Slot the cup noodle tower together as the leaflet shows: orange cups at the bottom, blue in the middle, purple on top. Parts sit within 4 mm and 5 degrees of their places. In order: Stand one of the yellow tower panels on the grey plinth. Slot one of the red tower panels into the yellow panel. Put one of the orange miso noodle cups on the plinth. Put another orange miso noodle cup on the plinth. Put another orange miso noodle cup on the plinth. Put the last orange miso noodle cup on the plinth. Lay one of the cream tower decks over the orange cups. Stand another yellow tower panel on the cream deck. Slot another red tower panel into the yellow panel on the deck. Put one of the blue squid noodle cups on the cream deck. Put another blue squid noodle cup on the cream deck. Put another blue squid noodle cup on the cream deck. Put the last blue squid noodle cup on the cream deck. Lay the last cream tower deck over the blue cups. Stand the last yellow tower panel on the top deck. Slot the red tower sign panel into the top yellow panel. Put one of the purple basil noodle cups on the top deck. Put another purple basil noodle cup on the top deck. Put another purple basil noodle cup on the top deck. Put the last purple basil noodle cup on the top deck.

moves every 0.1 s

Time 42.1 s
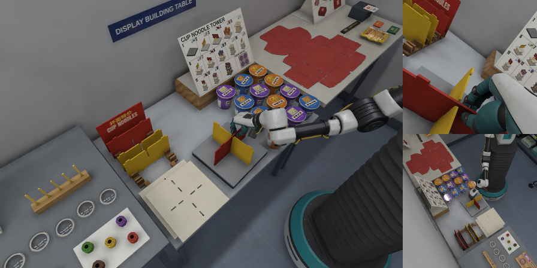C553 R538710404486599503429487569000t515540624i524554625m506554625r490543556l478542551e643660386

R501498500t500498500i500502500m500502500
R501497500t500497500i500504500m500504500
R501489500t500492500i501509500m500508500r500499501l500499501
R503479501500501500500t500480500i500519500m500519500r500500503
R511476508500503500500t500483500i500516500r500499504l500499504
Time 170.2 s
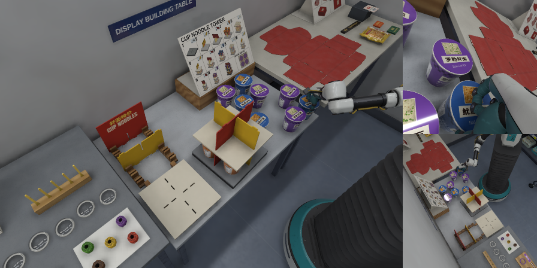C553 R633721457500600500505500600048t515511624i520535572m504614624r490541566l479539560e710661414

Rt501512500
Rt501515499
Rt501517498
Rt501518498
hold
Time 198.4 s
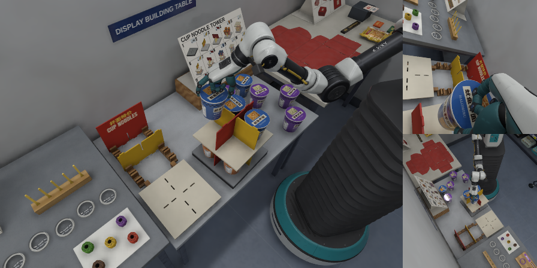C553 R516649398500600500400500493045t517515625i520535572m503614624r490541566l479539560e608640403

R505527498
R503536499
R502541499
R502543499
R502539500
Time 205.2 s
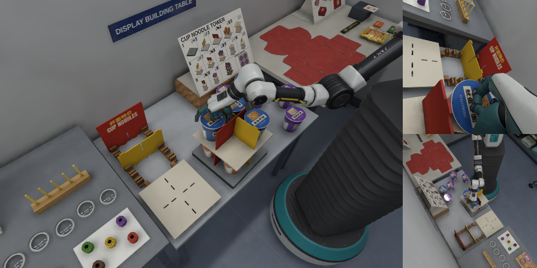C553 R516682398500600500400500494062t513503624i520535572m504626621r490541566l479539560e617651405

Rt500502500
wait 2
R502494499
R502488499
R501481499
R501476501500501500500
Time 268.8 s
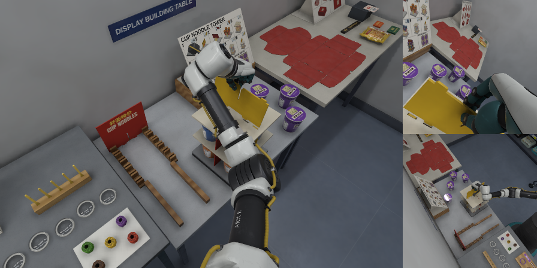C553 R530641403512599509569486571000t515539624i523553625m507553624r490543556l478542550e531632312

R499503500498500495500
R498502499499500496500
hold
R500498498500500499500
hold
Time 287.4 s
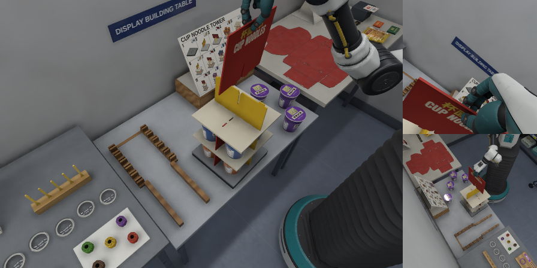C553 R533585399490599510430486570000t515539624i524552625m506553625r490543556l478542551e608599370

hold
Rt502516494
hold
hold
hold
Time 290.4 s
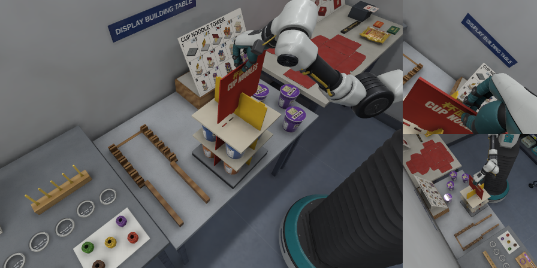C553 R531618398497599510432491573000t515539623i524552625m506553625r490543556l478542551e613619368

R501504499
R501503499
R501503499
R501504498499500500500
R501504498
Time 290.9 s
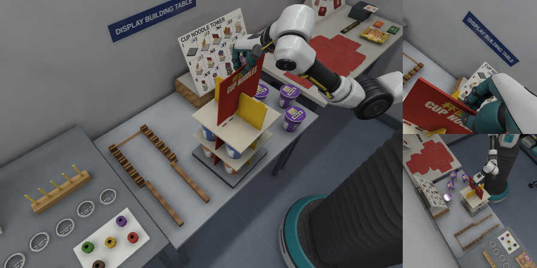C553 R531621398497600509432491573000t515539623i524552625m506553625r490543556l478542551e614621368

R501504499
R501503499
R501503499
R501504499
R501504499
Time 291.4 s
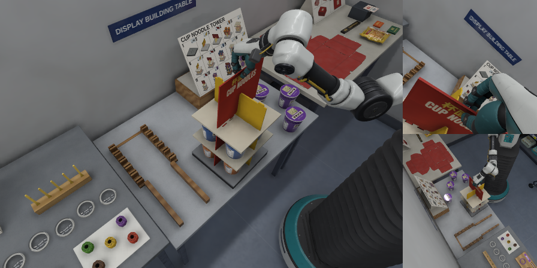C553 R531624398497600509432492573000t515539623i524552625m506553625r490543556l478542551e615623368

R501503499
R502503499
R502503499
R501503499
R501503498
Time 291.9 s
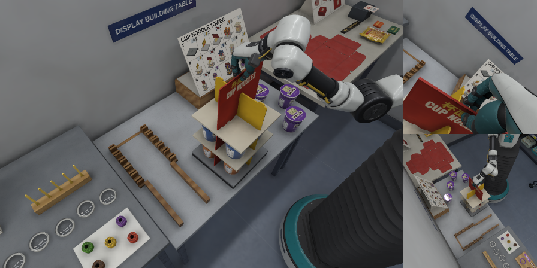C553 R531627398497600509432492573000t515539623i524552625m506553625r490543556l478542551e616624368

R501503498
R501501498
R502500498501500500500
hold
R501499498
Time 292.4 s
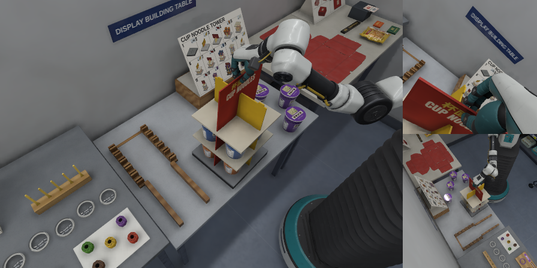C553 R531629398497599510432491573000t515539623i523552625m506553625r490543556l478542551e616625368

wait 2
R501498499t502513496i498493498
Rt501505499i499497499m500498499
Rt500499500i500501500m500501500
R502496499t500497500i500503500m500503500
R502487499t500496500i500505500m500505500
R501477501t500484500i500517500m500516500r500499502l500499501
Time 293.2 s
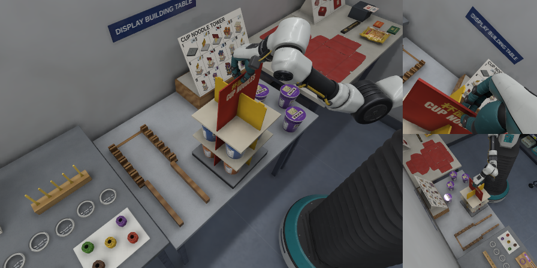C553 R531627398497599510432491573006t515535624i523555625m506557625r490543556l478542551e616624368

R499472512500498501500t500483500i500519500m500518500r500498506l501498505
R498473526500495501500r500499504l500498504
R500486541500492500500m500506500r500499507l501498504
R502502549501491500500l500499504
R507517548502490500500r500499504
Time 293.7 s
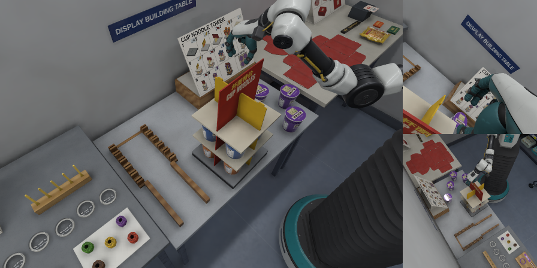C553 R530619414496599510425491566041t514519624i523574625m506575625r490540564l479539557e613621380

R511527542502490500500r500500502l501500502
R514533535501491500500l501500501
R516536532501491499500
R518539530502491498500
R521541529502491498500i500501500
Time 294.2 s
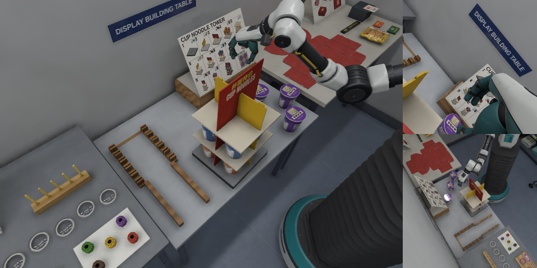C553 R537636433496599511415490552041t514518624i523574625m506575625r490540566l479539559e623636398

R522542526501490498500
R523542524501491498500
R523541522502491498500
R523541522502491498500
R524541523501491498500
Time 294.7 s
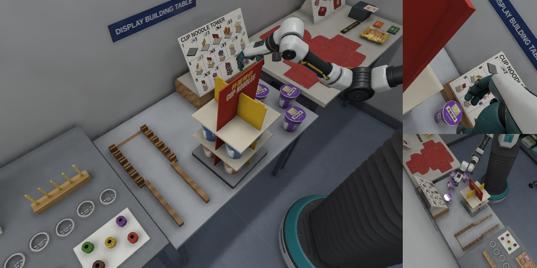C553 R548659448498599514407493536042t514518624i523575625m506575625r490540566l479539559e642649413

R525540523501492498500
R524540524501492498500
R523541525500492497500
R524541527500492497500
R524540527501492498500
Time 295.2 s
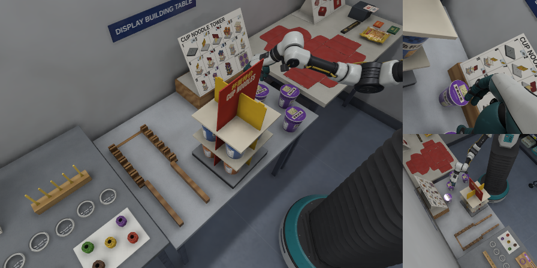C553 R562685463501599515402498519042t514518624i523575625m506575625r490540566l479539559e659652426

R524539526501493498500
R525539525501494499500
R527537523501494499500
R527533519501495500500
R522525515501496500500
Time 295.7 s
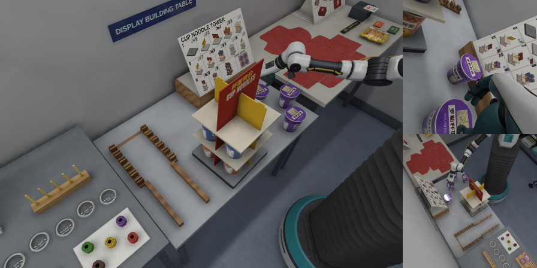C553 R576706477501599517400500507042t514518624i523575625m506575625r490540566l479539559e670651433

R515517510500497500500
R507507504
hold
hold
hold
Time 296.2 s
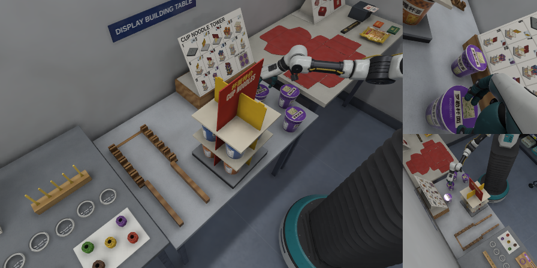C553 R580712480501599517400500505042t514518624i523575625m506575625r490540566l479539559e672651434

Rt499490500i498493500m498508500
Rt498486501i499493501m498515502
Rt499488500i499485496m499515501
Ri500485496m500515500
Ri500486495m500516499
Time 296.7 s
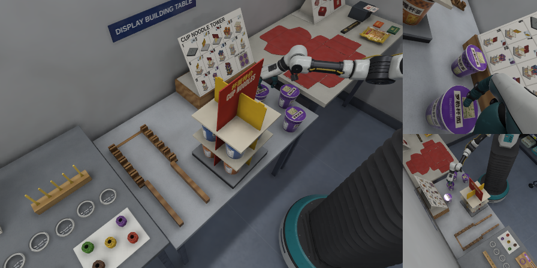C553 R580712480501599517400500505056t513505624i522560622m505593626r490540566l479539559e672651434

Ri499487494m500516498
Ri498487493m499516497
Ri498488492m499515496
Ri499488491m500511497
Ri499491492m500508498
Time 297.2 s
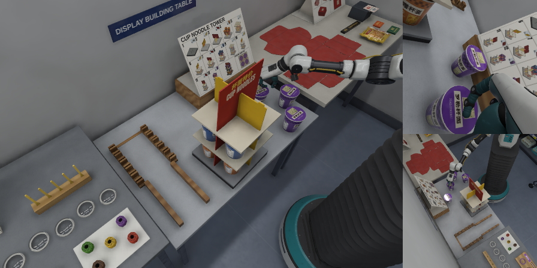C553 R580712480501599517400500505059t513504624i520539611m504618622r490540566l479539559e672651434

Ri499494493m500505499
Ri500496495m500504500
R501500499i500497495m500503500
R501506499501500500500i500498495
R500513498i500499496
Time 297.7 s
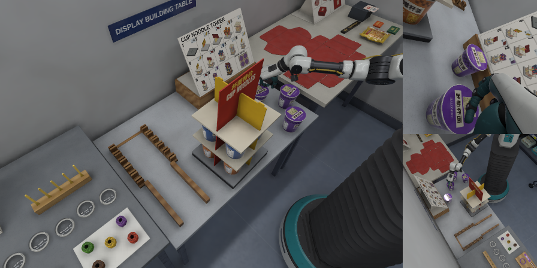C553 R580713480501598517400500505059t513504624i519531601m504625621r490540566l479539559e672651433

R500516498501500501500i500499496
R501516498i500499496
R501513499i500500496
R500509499i500500496
R500504499i500500496
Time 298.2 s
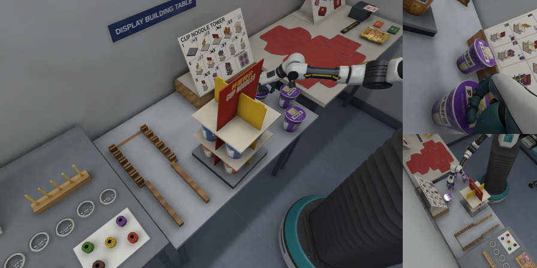C553 R580721480500598518400499505058t513504624i519530594m504625621r490540566l479539559e668653430

Ri500500496
R501498499i500500496
Ri500500496
Rt501510501i500500496m500491503
Ri500500496m500488504
Rt501508500i500501496m500490503
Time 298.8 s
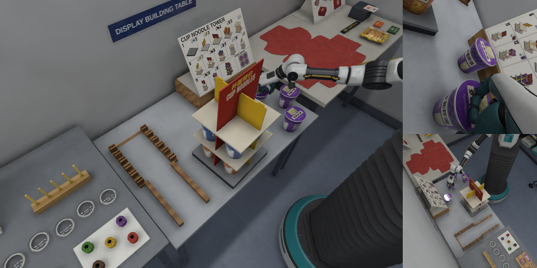C553 R580722480500598518400499505047t514511625i519530586m504617624r490540566l479539559e668653429

Rt501504499i500501496m500492501
Rt501506499i500501496m500490502
Rt501509499i500501496m500489502
Rt501512499i500501496m500487502
Rt501515499i500501496m501485502
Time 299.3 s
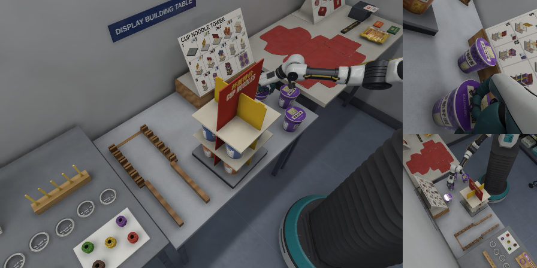C553 R580722480500598518400499505045t516512624i519532579m503612624r490540566l479539559e668653429

Rt501517499i500502497m501484503
Rt500520499i500502497
hold
hold
R501495499
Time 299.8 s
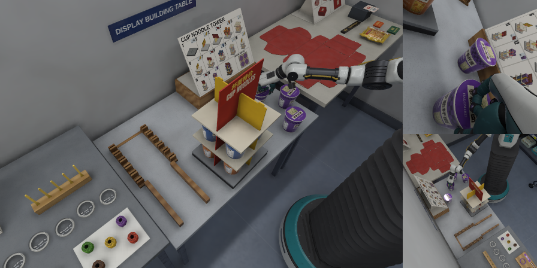C553 R580722480500598518400499505045t516513625i519534574m504613624r490540566l479539559e668653429

R501491499
R501484499
R500476497500498500500
R499465492500493500500
R498459486500488500500
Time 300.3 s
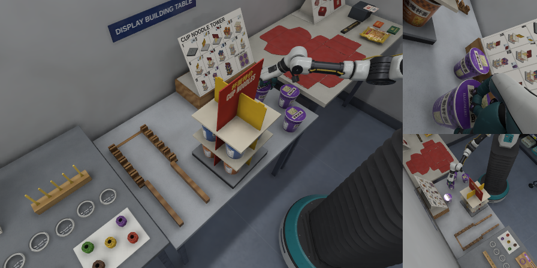C553 R579710478499598518400499498045t516513625i519534574m504613624r490540566l479539559e673651433

R498458483500484500500
R498459481500482500500
R497459481500482500500
R497461483499483499500
R498469487499487499500
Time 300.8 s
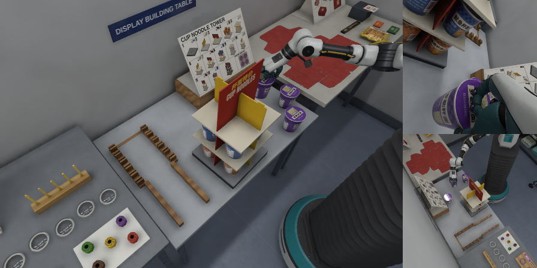C553 R578690469494598518405500467045t516513625i519534574m504613624r490540566l479539559e677643443

R498478491499491500500
R499488495499495500500
R500494498500498500500
hold
hold
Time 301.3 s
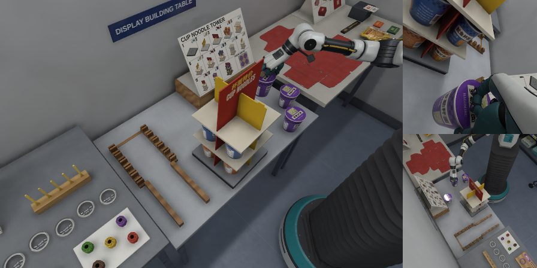C553 R577686467493598517408500461045t516513625i519534574m504613624r490540566l479539559e677640445

B500499501
B504494508
B510486520
B517476534
R496502502 B523466548
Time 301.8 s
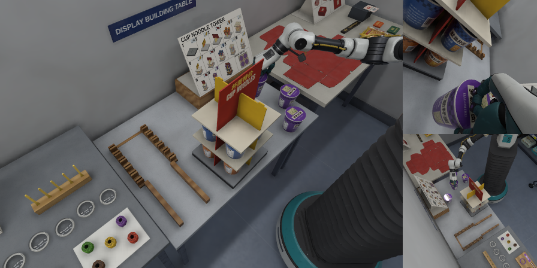C553 R567685466492598517410500456045t516513625i519534574m504613624r490540566l479539559e667640450

B529458559
B533454566
B536451570
B536451571
B536452571
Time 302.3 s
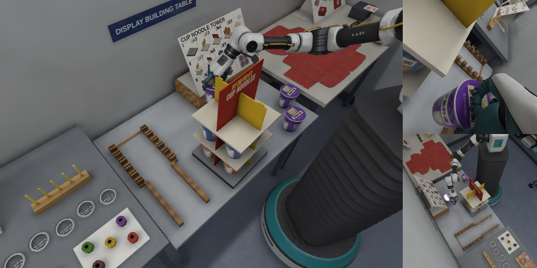C553 R514686455488598513426500433045t516513625i519534574m504613624r490540566l479539559e620640465

B533456565
B529460557
B522468545
B516477534
B508488519
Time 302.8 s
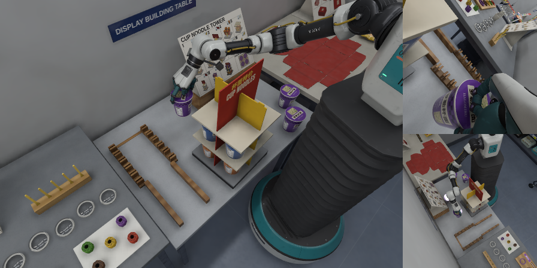C553 R482686439486598511439500421045t516513625i519534574m504613624r490540566l479539559e582640469

hold
hold
hold
hold
hold
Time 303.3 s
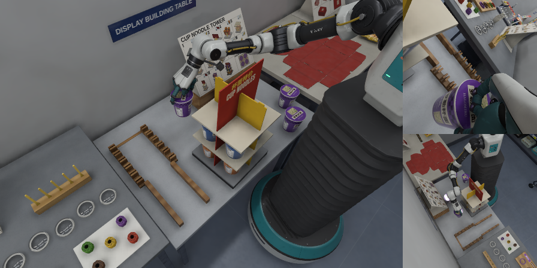C553 R483686438486598511439500421045t516513625i519534574m504613624r490540566l479539559e580640468

hold
hold
hold
hold
hold
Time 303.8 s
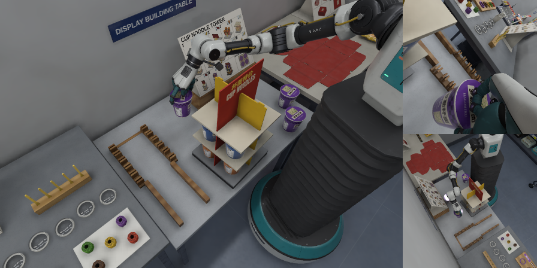C553 R483686438486598511439500421045t516513625i519534574m504613624r490540566l479539559e580640468

R502490495500496500500
R504482491500491500500
R505474487500486500500
R506469485500483500500
R507466483500482500500
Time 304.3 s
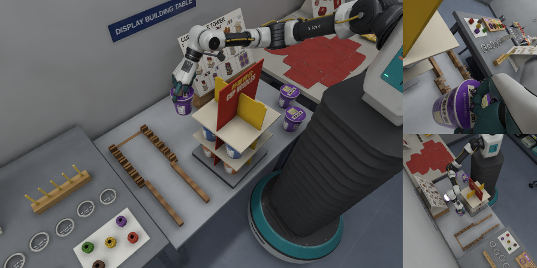C553 R484674432483598508458500409045t516513625i519534574m504613624r490540566l479539559e577636469

R507466483500482500500
R506466482499481500500
R506466482499481499500
R506466482500481499500
R506466482500482500500
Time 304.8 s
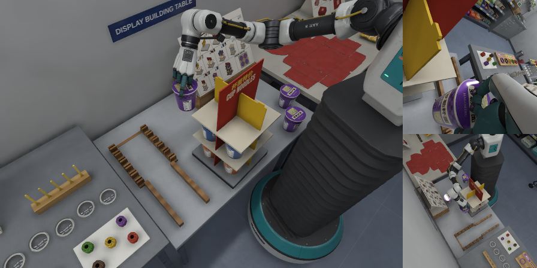C553 R487657423482598501493500400045t516513625i519534574m504613624r490540566l479539559e569632464

R506467482500483500500
R506470484500484499500
R505476488500487499500
R504483492500491500500
R503491496
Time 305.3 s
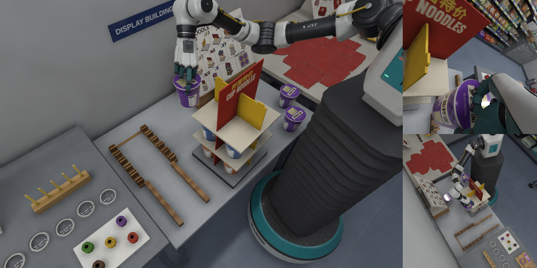C553 R489645416482598497516500401045t516513625i519534574m504613624r490540566l479539559e560630455

R502496499500499500500
hold
R501498499
R503498498
R511498494
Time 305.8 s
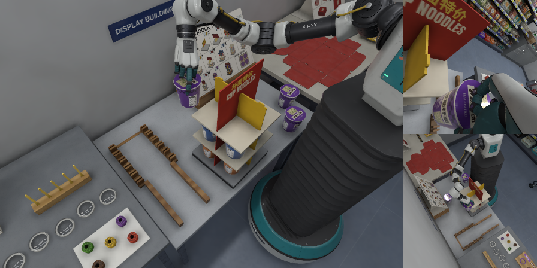C553 R490645416483598497517500401045t516513625i519534574m504613624r490540566l479539559e560630454

R519499490
R526500486
R531500484
R532499483
R530500484
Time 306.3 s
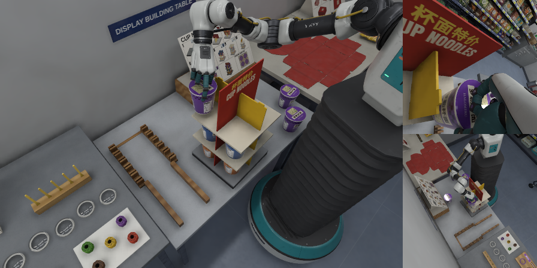C553 R502645409482598497517500401045t516513625i519534574m504613624r490540566l479539559e568632464

R527503485
R523506487
R514509492
R505510497500500499500
R501506499
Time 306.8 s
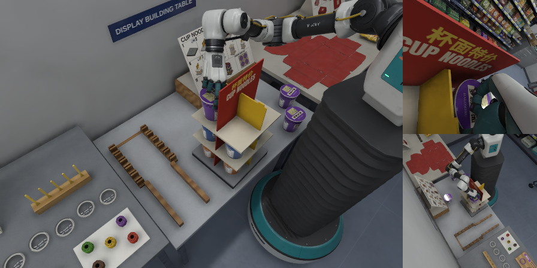C553 R512650404483599497517500401045t516513625i519534574m504613624r490540566l479539559e573633469

hold
R501499499
hold
hold
hold
Rt495484499i500501498m500513496
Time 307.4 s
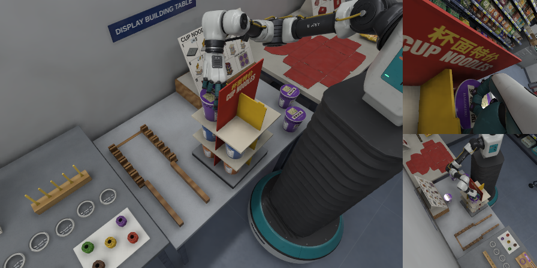C553 R512651404483599497517500401045t516513625i519534574m504613624r490540566l479539559e573633469

Rt494479498m500515495
Rt495479497m500515494
Rt498493498m500507497
Rt500505500m500500501
Rt501510501m500497502
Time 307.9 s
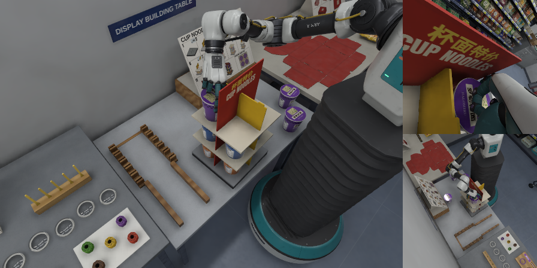C553 R512651404483599497517500401069t511497623i519535573m504628620r490540566l479539559e573633469

Rt501508501m500496502
Rt501505500
hold
Rt500501500
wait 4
R500499499
hold
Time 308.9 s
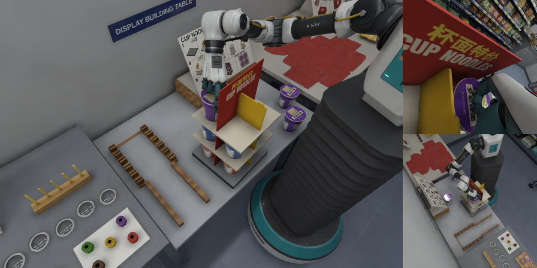C553 R512651404483599497517500401061t512504624i519535573m504625621r490540566l479539559e573633468

hold
hold
R501494499
R501489499
R501482499
R501475499
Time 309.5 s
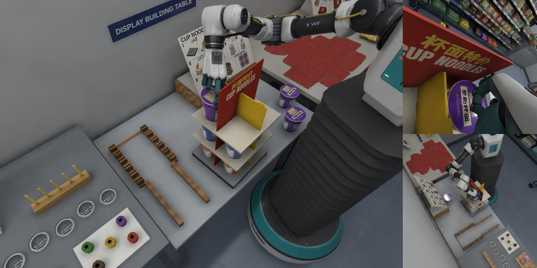C553 R512646404483599497517500401061t512504624i519535573m504625621r490540566l479539559e572631469

R500463499
R500453498
R500450498
R501452499
R502463499
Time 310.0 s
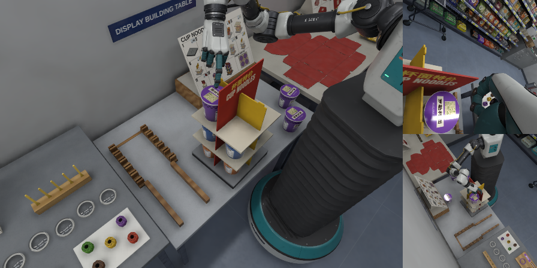C553 R511622404483598497517500401061t512504624i519535573m504625621r490540566l479539559e563624464

R501475500
R501487500
hold
hold
hold
B498500499
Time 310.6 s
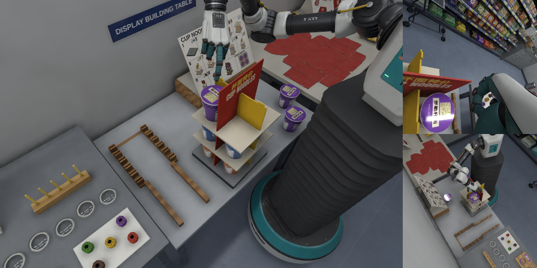C553 R511617404483599497517500401061t512504624i519535573m504625621r490540566l479539559e560622461

B491502496
B481505493
R506496500 B470507489
B461509485
B453511481
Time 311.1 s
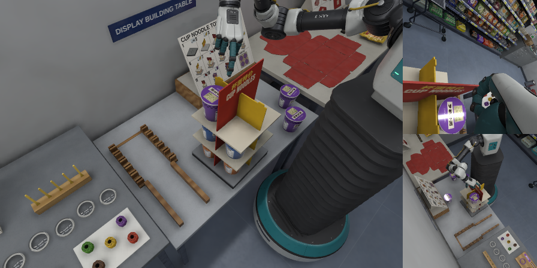C553 R524617411483599498513500401061t512504624i519535573m504625621r490540566l479539559e576621468

B446512478
B442514477
B438515475
B437515474
B436516474
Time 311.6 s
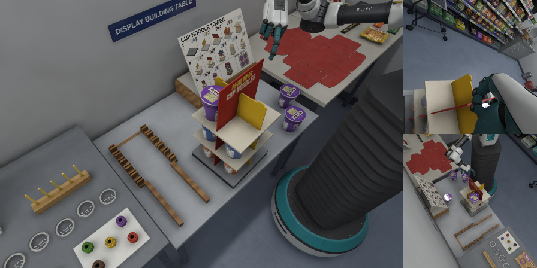C553 R561617430483599499504500400061t512504624i519535573m504625621r490540566l479539559e616622480

B435516474
B439515476
B444514478
B449512480
B456510482
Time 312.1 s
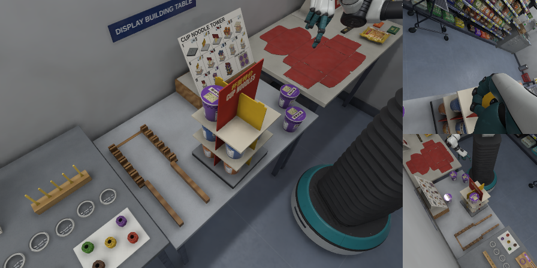C553 R599617444482598501495500400061t512504624i519535573m504625621r490540566l479539559e658622489

B465508485
B474506490
B483504494
hold
hold
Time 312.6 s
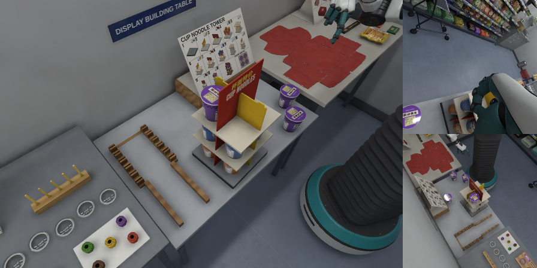C553 R614617449482598501492500400061t512504624i519535573m504625621r490540566l479539559e674623491

hold
hold
hold
hold
hold
